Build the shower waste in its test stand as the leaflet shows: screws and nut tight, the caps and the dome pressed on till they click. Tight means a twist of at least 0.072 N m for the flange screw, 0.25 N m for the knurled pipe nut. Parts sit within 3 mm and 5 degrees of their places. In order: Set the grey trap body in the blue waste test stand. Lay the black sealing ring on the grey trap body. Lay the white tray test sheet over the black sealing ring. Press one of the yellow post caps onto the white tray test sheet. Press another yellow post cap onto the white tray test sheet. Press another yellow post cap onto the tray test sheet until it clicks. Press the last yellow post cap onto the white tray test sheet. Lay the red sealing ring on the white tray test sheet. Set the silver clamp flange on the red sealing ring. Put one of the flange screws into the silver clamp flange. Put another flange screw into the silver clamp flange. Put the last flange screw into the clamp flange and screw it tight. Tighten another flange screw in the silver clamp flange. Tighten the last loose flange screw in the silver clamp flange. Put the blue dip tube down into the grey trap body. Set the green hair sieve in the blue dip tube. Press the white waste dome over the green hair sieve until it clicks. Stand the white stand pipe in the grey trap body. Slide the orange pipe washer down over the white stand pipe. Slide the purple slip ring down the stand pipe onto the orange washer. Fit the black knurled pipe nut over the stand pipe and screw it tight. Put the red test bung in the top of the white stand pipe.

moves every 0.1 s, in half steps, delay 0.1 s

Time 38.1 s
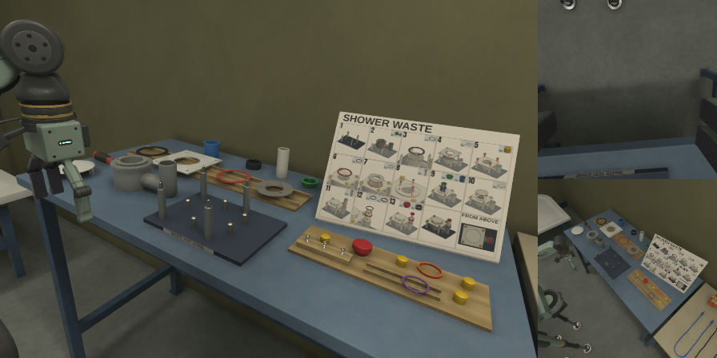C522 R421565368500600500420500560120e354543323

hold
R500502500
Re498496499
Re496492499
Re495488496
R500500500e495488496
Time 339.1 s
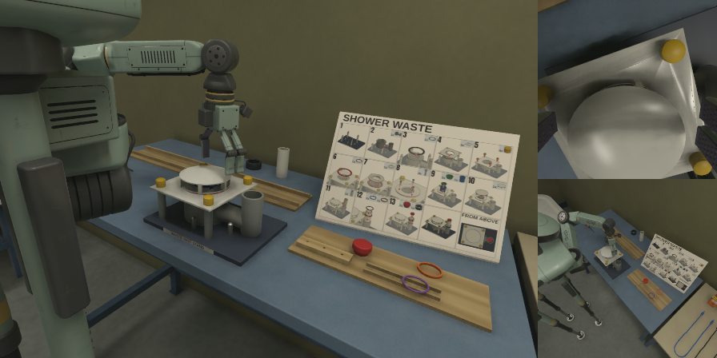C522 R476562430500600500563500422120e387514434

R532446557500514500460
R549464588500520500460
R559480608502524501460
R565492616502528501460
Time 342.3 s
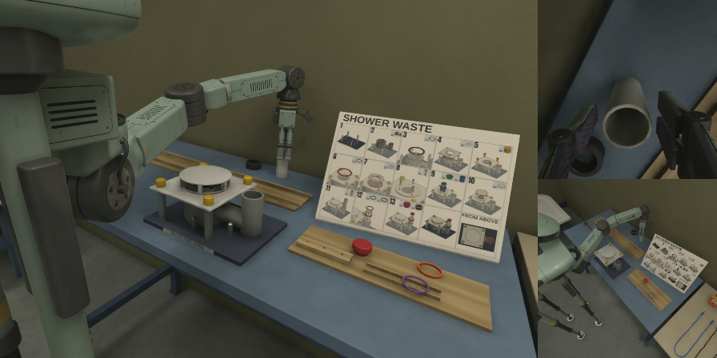C522 R520577510500600500498500400054e452533452

R500500500500500500460
R500500500500500500460
R500500500500500500490
R500500500500500500490
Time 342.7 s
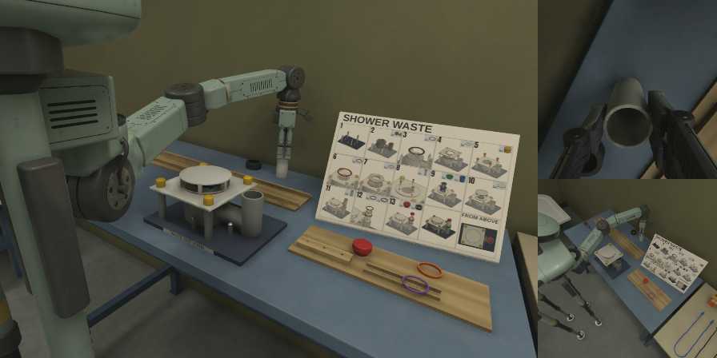C522 R520577510500600500498500400038e452533452

R500500500500500500490
hold
hold
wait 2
R501484498
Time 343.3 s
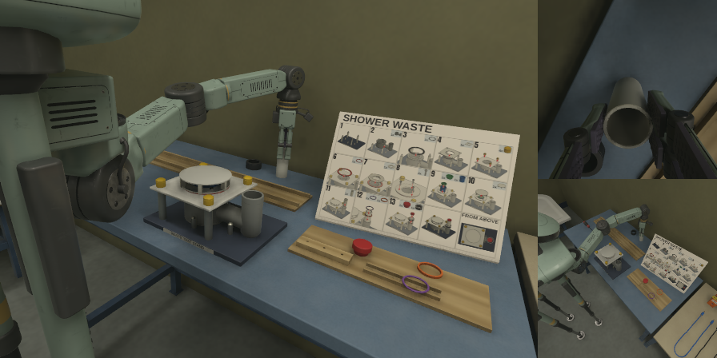C522 R520577510500600500498500400037e452533452

R498466493497500501500
R492442468497498501500
R487428437496496501500
R478428406496494501500
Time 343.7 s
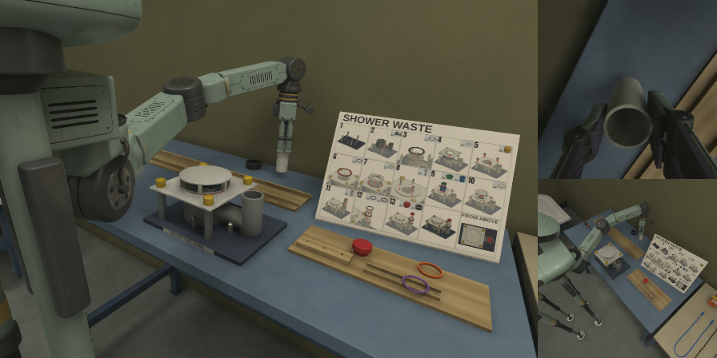C522 R519569505500600499499499400037e451530452

R472436387492492499500
R468446375490490499500
R467454371487490500500
R468458369487488500500
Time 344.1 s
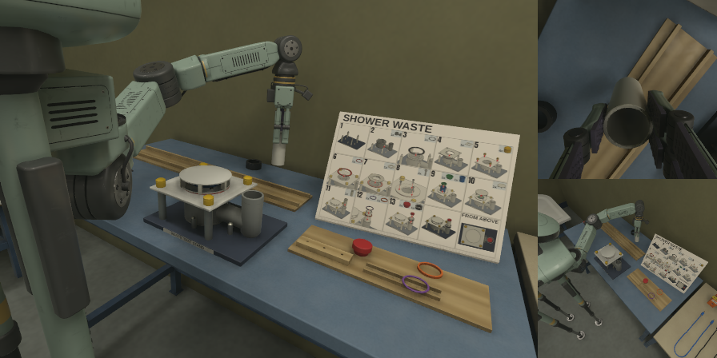C522 R513555479501600495506495400037e432522451

R469458365487488500500
R468458367487488500500
R470460368487488500500
R469462365487488500500
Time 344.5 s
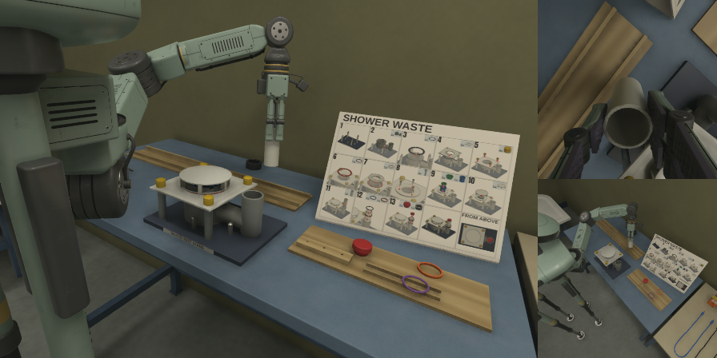C522 R507548455502599489513489401037e423518449

R469466365490490499500
R470472368490492499500
R470482370490492499500
R474502388492492499500
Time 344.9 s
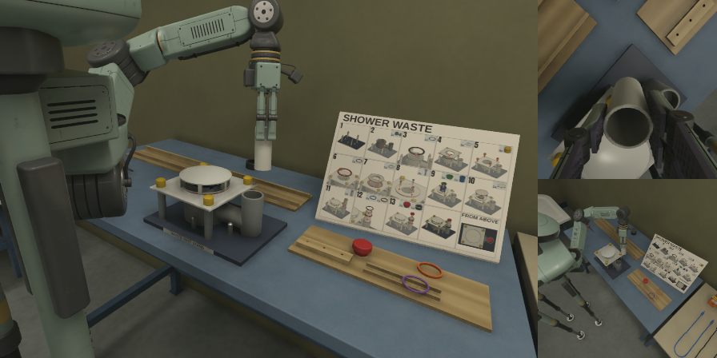C522 R501542428504599484520483403037e414513445

R479520411494494500500
R488528448
R495528477
R498518493
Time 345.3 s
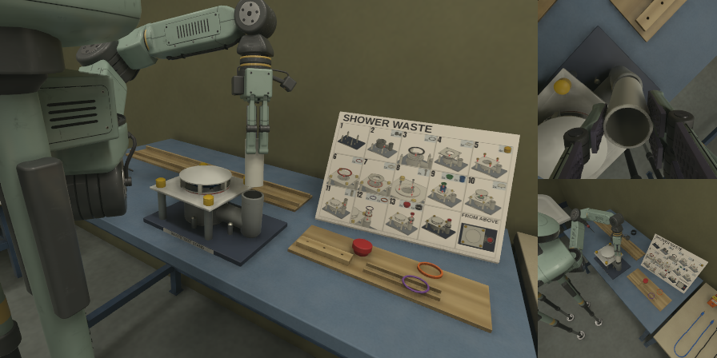C522 R497546412505598481523480405037e410512443

R499508497498500499500
R500500500
hold
R500502500
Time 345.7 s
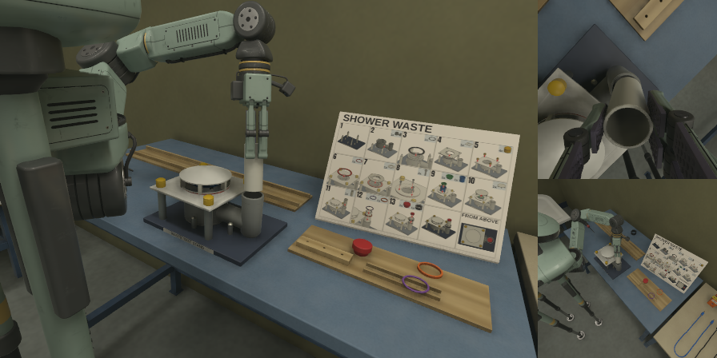C522 R497547412505598480523479405037e409512443

R501508498
R499514496
hold
R500504500
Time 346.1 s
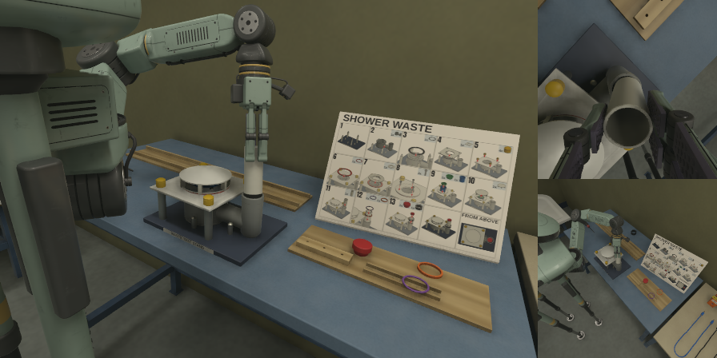C522 R497549411505598480523480405037e409513444

R501502504
R498502506
R500502500508500501500e508500503
R503502492516500503500e518494502
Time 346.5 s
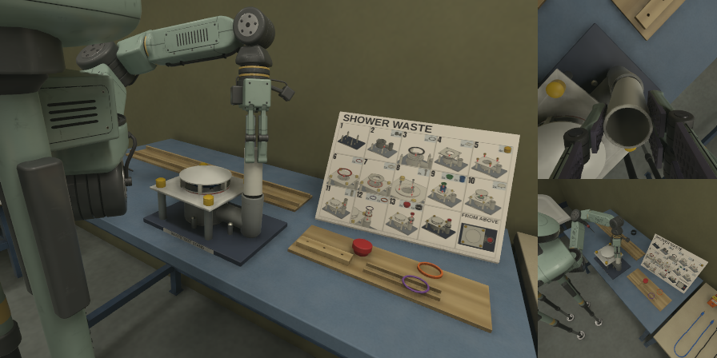C522 R497549412505598481523481405037e409514444

R504504487520500504500e527488501
R504504487520500504500e527490503
R503506486520500504500e534494505
R503508484520500504500e537498508
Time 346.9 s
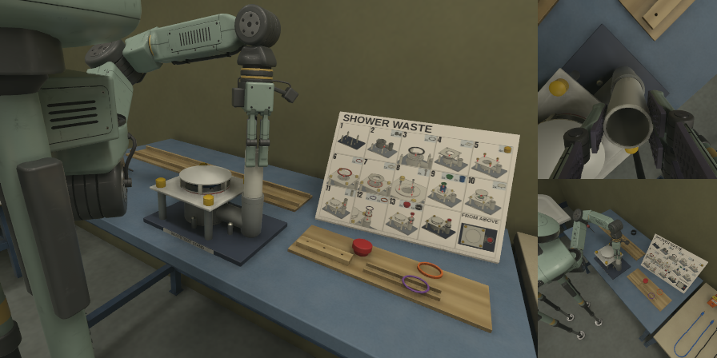C522 R497550409502600493523493403037e414512444

R503506491e525502506
R501502496504500501500
hold
hold
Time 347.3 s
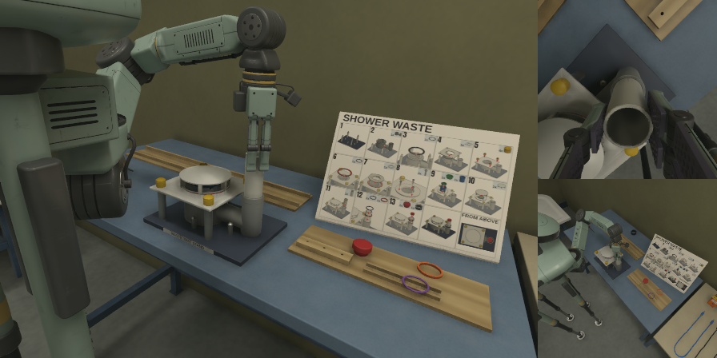C522 R498551407500600501523501403037e419512445

R500500500
hold
R500504500
R500510500
R500516500
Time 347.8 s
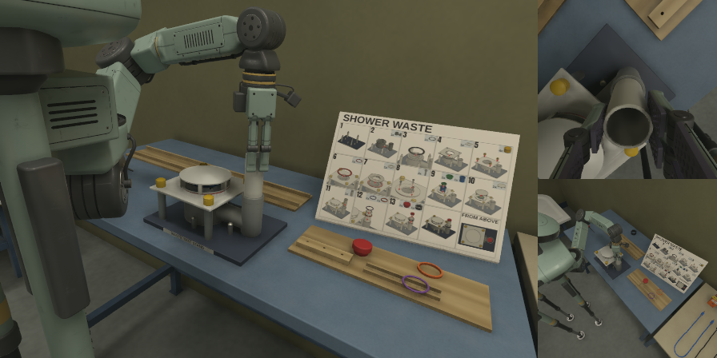C522 R498552407500600501523501403037e419512445

R500520500
R500516500
R499512502
hold
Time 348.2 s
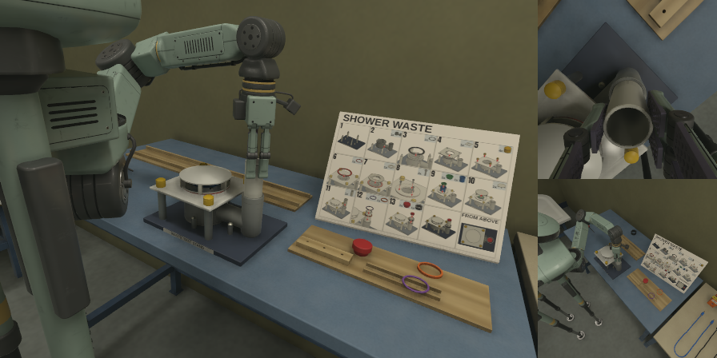C522 R498555407501600501523501403037e418513446

hold
hold
R500502500500500500516
hold
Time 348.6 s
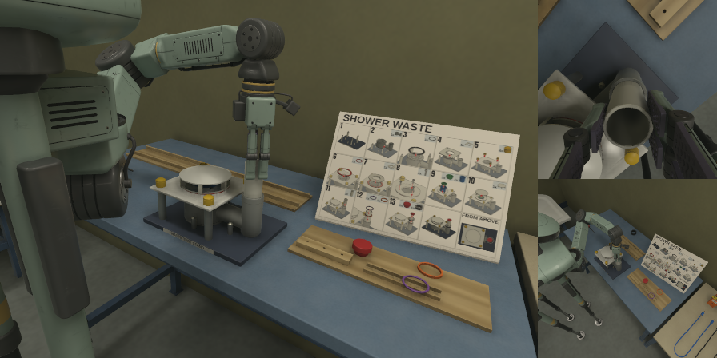C522 R498556407501600501523500403037e418514446

R500500500
hold
hold
hold
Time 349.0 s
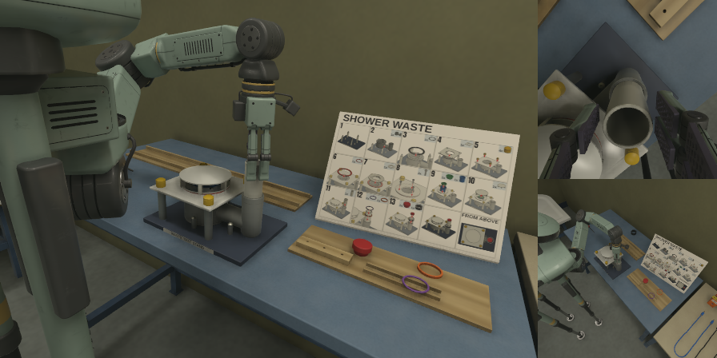C522 R498556407501600501523500403053e418514446

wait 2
R500484500
R500466500
R504442499
R513432498500500500508
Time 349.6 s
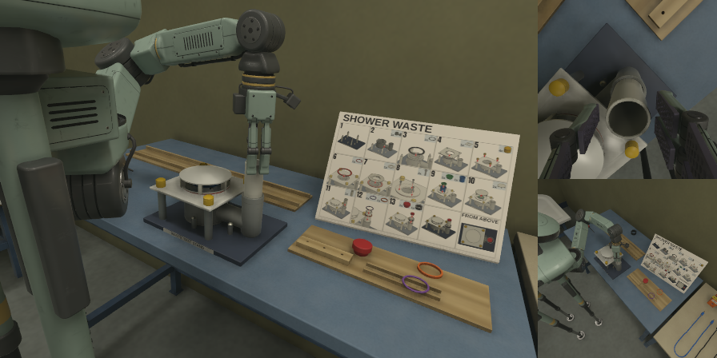C522 R498551407501600501523500403053e418512445

R542448489e549470491
R574478480e594492504
R606510472e619502504
R625532468e636518503
